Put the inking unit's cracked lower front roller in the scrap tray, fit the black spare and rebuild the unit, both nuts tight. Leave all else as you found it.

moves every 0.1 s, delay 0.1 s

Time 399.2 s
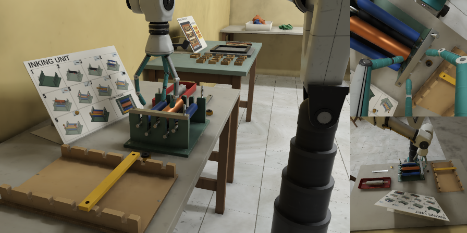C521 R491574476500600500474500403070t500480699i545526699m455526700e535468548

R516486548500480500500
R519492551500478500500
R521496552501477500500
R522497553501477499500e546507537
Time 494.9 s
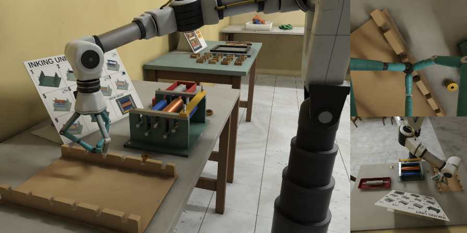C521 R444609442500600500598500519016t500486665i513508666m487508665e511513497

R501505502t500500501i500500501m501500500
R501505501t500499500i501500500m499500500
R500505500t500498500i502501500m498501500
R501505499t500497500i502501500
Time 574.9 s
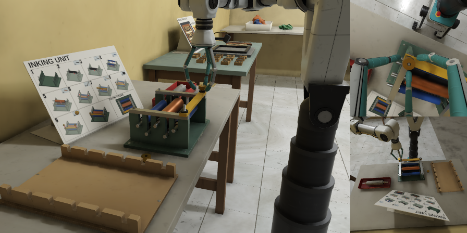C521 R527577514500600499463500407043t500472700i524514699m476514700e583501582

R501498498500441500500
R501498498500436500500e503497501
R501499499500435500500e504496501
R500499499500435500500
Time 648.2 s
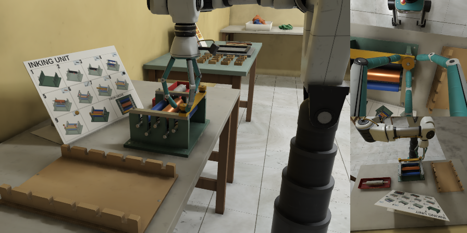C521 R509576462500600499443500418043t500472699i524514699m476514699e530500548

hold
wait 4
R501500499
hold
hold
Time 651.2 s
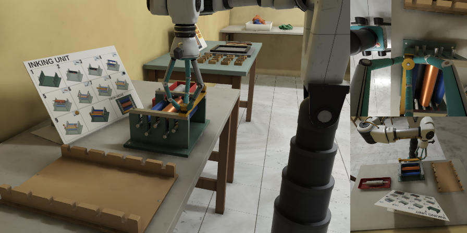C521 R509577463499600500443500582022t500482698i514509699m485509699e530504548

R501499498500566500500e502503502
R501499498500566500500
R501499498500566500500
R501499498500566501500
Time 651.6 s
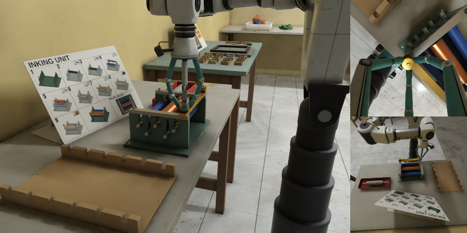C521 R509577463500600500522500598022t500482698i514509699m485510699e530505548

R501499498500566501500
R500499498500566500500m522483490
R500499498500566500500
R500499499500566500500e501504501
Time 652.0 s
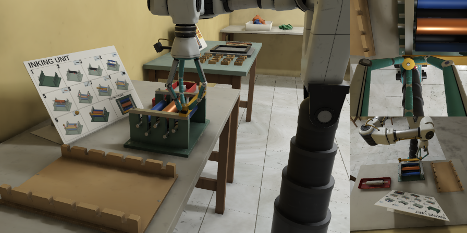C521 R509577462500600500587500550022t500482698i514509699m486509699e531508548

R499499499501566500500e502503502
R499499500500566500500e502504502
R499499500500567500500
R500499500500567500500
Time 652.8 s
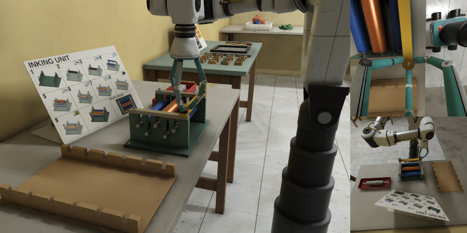C521 R509577462501600500543499410022t500482698i514510699m485509699e531512547

R500499500500543500500
R500499500500521501500
R500499500501506500500i478486491m521482490
hold
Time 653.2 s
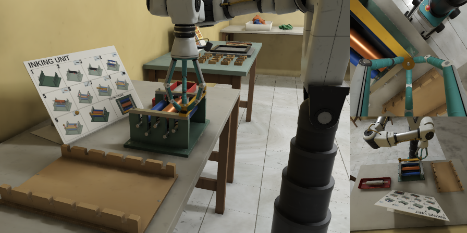C521 R509577462500600499496499400022t500482698i515509699m486509699e531514547

hold
Rt500512496i483489493m516486493
Rt500504499i494496498m506495498
Rt500499500i501500500m499500500
Rt500499500i501501500m499501500
Rt500498500i501501500m498500500
R501500499t500498500i501501500m498500500
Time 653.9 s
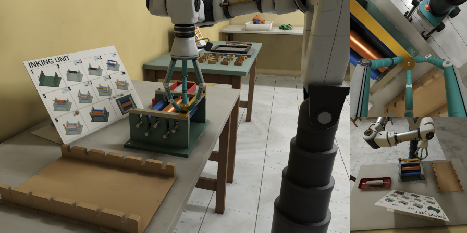C521 R508577462501600500495500400027t500480698i517511699m484511699e531514547

Rt500494500i505503500m493503500
Rt500494501i507503500m493503500
Ri506502500
Rt500498501
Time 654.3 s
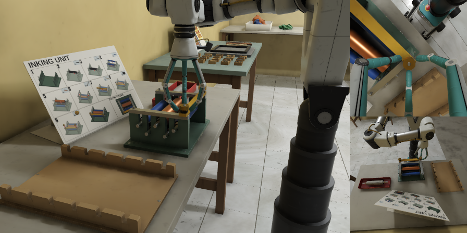C521 R508577462501600500495500400041t500474699i524514699m477514699e531514547

R501499498500496500500t500499500
R501498499500477500500t500499500
R500498499500456500500
R500499499500441500500e501490503
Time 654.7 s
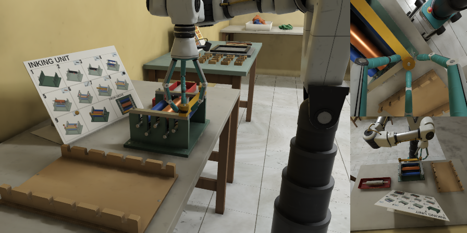C521 R509577462501600500520500402043t500472699i524514699m476514699e531513547

R500499498500436500500
R500499498500434500500
R501500498500434500500
R500499499500434500500
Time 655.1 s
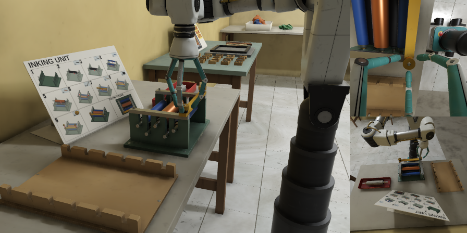C521 R508577462501600501585499447043t500472699i524514699m476514699e531510547

R501498499500434500500
R501498499500434500500
R501499498500434500500
R501500498500434500500
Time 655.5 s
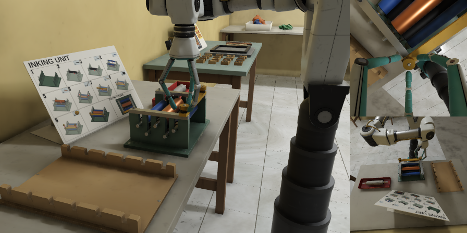C521 R508577462500600501596499527043t500472699i524514699m476514699e530508547

R501499499500434500500
R501499499500434500500e502492504
R501499499500434500500e502491504
R501499499500434500500
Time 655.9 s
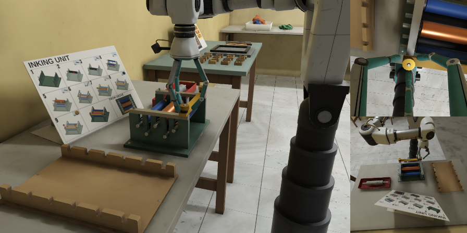C521 R509577462500600501546499589043t500472699i524514699m476514699e530505548

R501499499500434500500
R501499500500434500500
R501499500500434500500
R501499499500434500500
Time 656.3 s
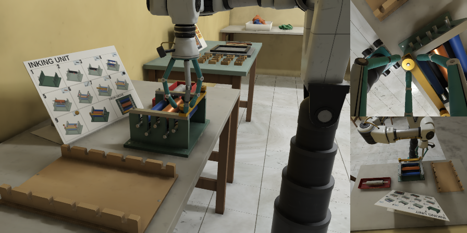C521 R509577463499600501466499594043t500472699i524514699m476514699e530504548

R501499498500434500500
R501499498500434500500
R501498499500434500500
R501499499500434500500
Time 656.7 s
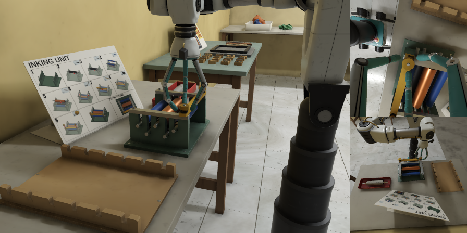C521 R509577462499600499404499529043t500472699i524514699m476514699e530502548

R501499499501434500500
R500499499501434500500
R500498498501434500500
R500499498500435500500
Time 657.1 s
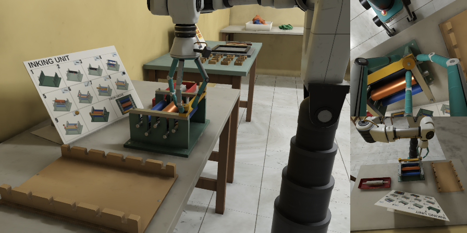C521 R508577462499600500409499458043t500472699i524514699m476514699e530501548

R501499498500438500500
R501499499500457500500
hold
hold
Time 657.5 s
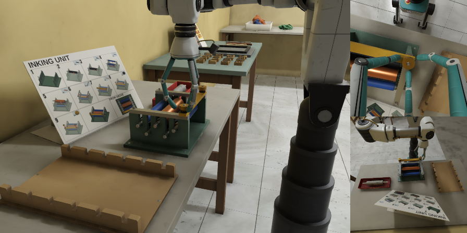C521 R508577462500600499447499415043t500472699i524514699m476514699e530500548

hold
hold
Rt500504500i496498500m504498500
hold
Rt500504500i496498500m504497500
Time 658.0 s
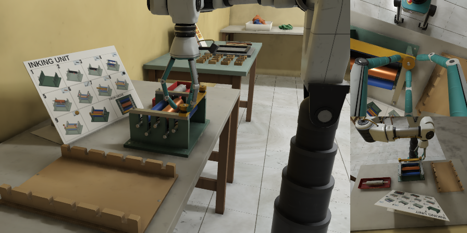C521 R508577462500600499447499415037t500475699i522513699m479512699e530500548

Rt500504500i496498500m504497500
Rt500504500i496498500m504498500
Rt500504500i496498500m504498500
Rt500504500i496497500m504498500
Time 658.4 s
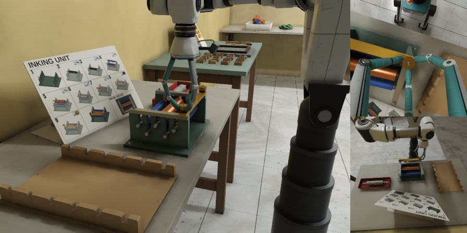C521 R508577462500600499447499415027t500480699i518511700m483510700e530500548

Rt500499500i501500500m504498500
R501499499500512500500t500507498i490494497m510494497e501498501
R501499499500534500500t500524491i470483486m529483486e501499501
R501499499500553500500t500531487i461478480m537478480e501501501
R501499499500562500500t500529488e501503502
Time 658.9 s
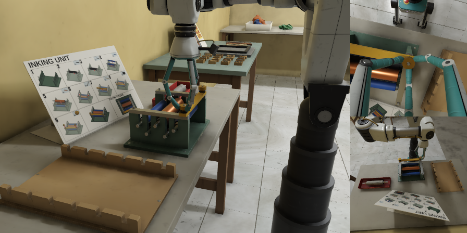C521 R508577462500600499428499431023t500482698i517509699m486510699e530500548

R501498499500565500500i462480481m535477481e501503502
R501498499500566500500m533475481e502503502
R501498499500566500500
R500498499500566500500
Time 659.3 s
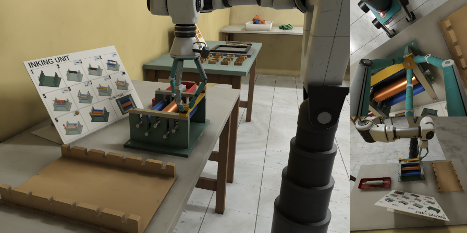C521 R509577463499600500401499514022t500483698i516510699m487510699e530501548

R500498499500566500500
R500498499500567500500m533475481
R500498499500567500500
R500498499500566500500
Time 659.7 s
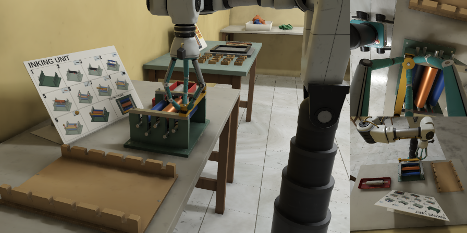C521 R509577463499600500436500576022t500482698i515509699m487509699e530503548

R500498499500561500500
R500499499500553501500t500530488i462478480m536474479e501501502
R500499498500547501500t500534485i458475476m541472475e501500501
R500498498500543500500t500538483i454473472m546469471
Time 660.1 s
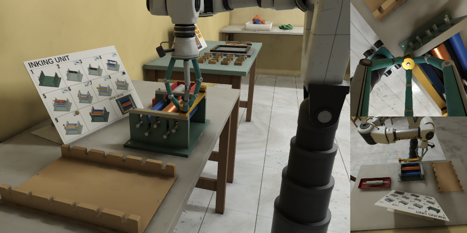C521 R509577463499600500503500600022t500482698i514510699m486509699e530505548

R500498498500542500500t500540481i452471470m548468468
R500499498500542500500
R501499498500542500500m547467468
R501498499500542500500
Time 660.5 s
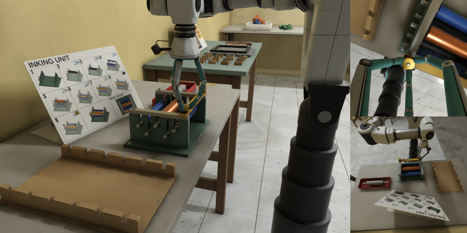C521 R509577462500600501553500584021t500483698i514510699m487510699e530506548

R501498499500542500500
R501498498500542500500t500532487i459475477m539470476
R501498498501542500500t500527490i465479482m533473481
R500499499501541500500t500531487i460476478m537471477
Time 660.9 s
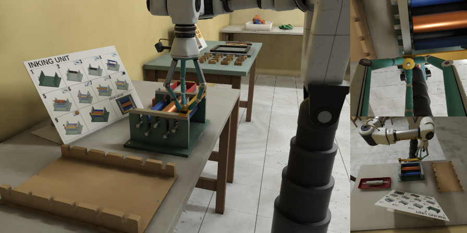C521 R509577462500600500589499546021t500483698i515509699m487509699e531508548

R500499499500541501500t500536485i455474474m541468473
R500499499500542501500t500540481i450473469m545465468e502501503
R500499499500535501500t500539482
R500498499500521500500i448475469m542463469
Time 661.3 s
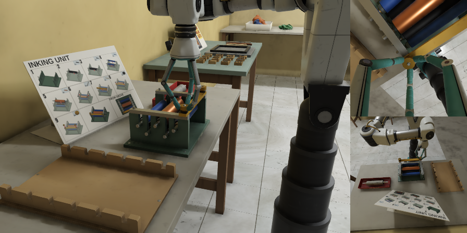C521 R509577462500600500600500497021t500483698i517507699m489511698e530508548

R500498500m540461470
Ri446478469m538460470
hold
Ri446479469m538459470
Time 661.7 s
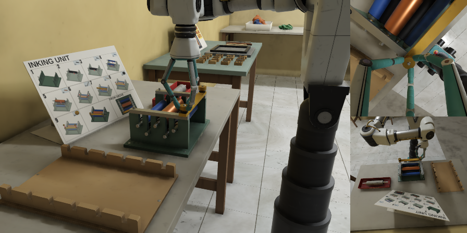C521 R509577462500600500599500485021t500483698i518506699m491512698e530508548

R500499500500507500500
R500499500500519500500t501539482i445479469m537458470
R500499500500530500500
R500499501501535500500t501539482i445480469m537457469
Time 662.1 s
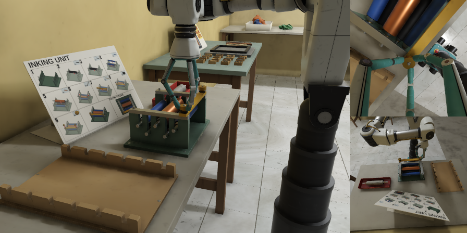C521 R509577462500600500594500467021t500483698i517506699m491512698e531509548

R500499501501530500500
R501499501500518500500t501539482i445481469m536455469
R501499501500508500500
Rt501539482i444483469m535453469
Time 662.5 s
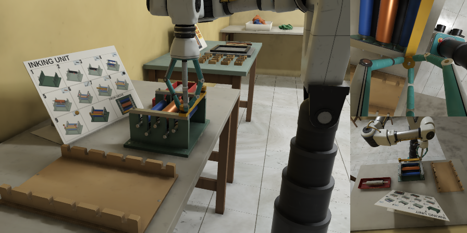C521 R509577462501600500583500444021t500483698i517506699m491512698e531510548

hold
Rt501539482i444484469m535452468
R501499501500508500500
R501499500500520500500t501539482i444485469m534451468
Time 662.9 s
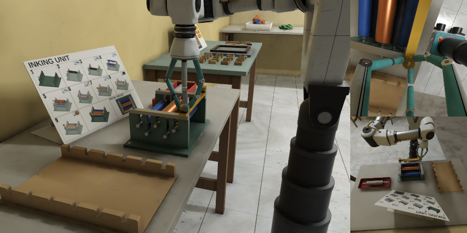C521 R509577462501600500582500442021t500483698i517506699m491512698e531510548

R501499500500524500500t501539482m533450468
Rt501539482i444486469
R502499501500508500500t502539482
Rt502539482i444485469
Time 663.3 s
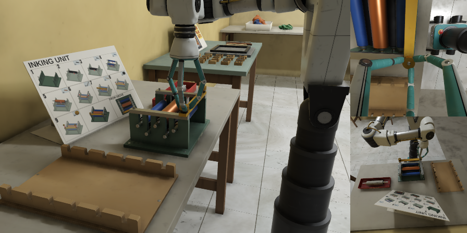C521 R508577462501600500569499427021t500483698i516508699m491512698e531511548

Rt502539482
Rt502539482i444485469
R502498500501506500500t502539482
R501498500501514500500t502539482i443485468
R501498500500522500500t502539482
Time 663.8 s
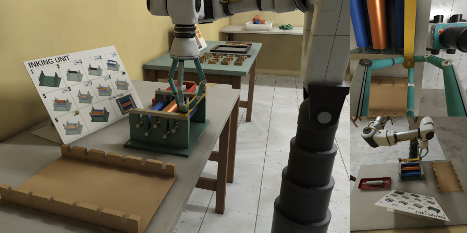C521 R508577462500600500566500425021t500482698i516508699m491512698e531511547

R502498500500526500500t502539482m532450469
R502498500500522500500t502539482i442486468
R502498500500514500500t502539482i441486467
Rt502539483i439488467
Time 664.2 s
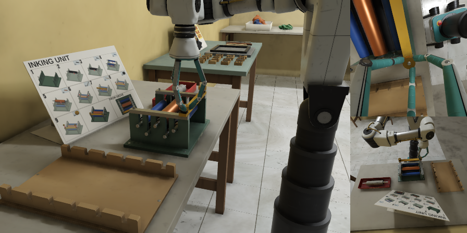C521 R508577462500600500545500411022t500483698i518506699m495515697e531512547

Rt502538483i438489466m527447470
Rt502538483m527447470
Rt502538483i437489466
R503497500t503538483i437490466
R503496500t503538483
R503495500t503538483i436491466
Rt503538483
Rt503538482
Rt503538482
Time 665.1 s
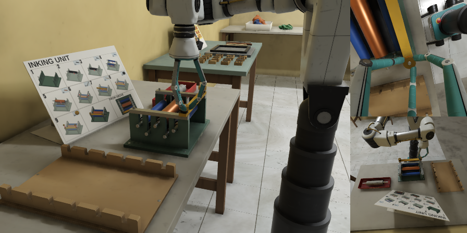C521 R508577462500600500542500409022t500483697i519507699m496516697e531512548

Rt503538482
Rt503538483
Rt501520493i464493486m520473487
Rt500499500i500500501m500500501
Ri501500500m500501500
Rt500499500i501501500m499500500
Rt500499500i502502500m499499499
Rt500498500i503502500m499499499
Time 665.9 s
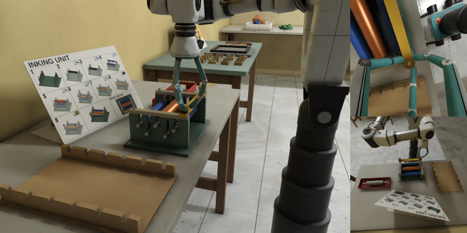C521 R509576462500600500541500409027t500481698i520507699m493519699e531511548

Rt500490500i507506500m486501499
Rt500486501i508508500m479504500
Rt500490501m478500501
Rt500496501i503504500m490498501
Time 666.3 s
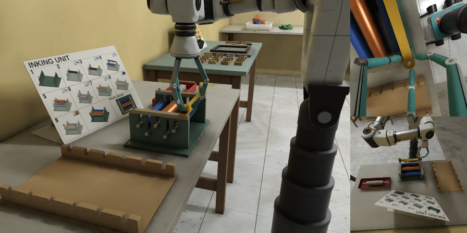C521 R509576462500600500541500409053t500467699i528515699m474520698e531511548

hold
R501499499
hold
hold
R501493499t500494500i505503500m495502500
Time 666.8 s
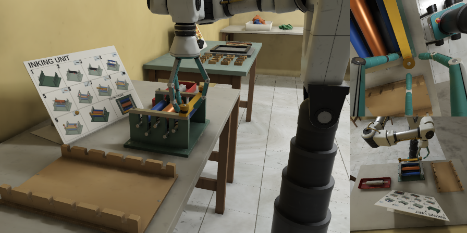C521 R509576462500600500541500409054t500467699i529516699m471517699e531512548

R501485499t500488500i510506500m490505500
R501474499t500483500i514509500m486508500
R500466501t500483500i515509500m485509500
R496461506t500483500i515509500m485509500
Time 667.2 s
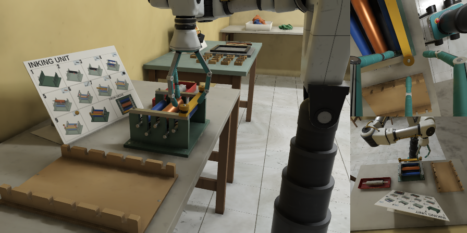C521 R509568463500600500541500409087t500449699i543525699m457525699e530508548

R492459513t500483500i515509500m485509500e505473510
R489459520t500483500i516509500m484509500e510463515
R488460524t500483500i516509500m484509500e514463518
R488465522t500483500i515509500m485509500e513472514
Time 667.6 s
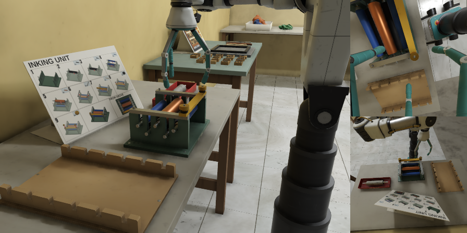C521 R504552470500600500541500409139t500424700i566538700m434538699e533496552

R490471518t500483500i515508500m485508500
R492479512t500484500i515508500m485508500
R495485508t500489500i510506500m489506500
R498491504i505503500m495503500
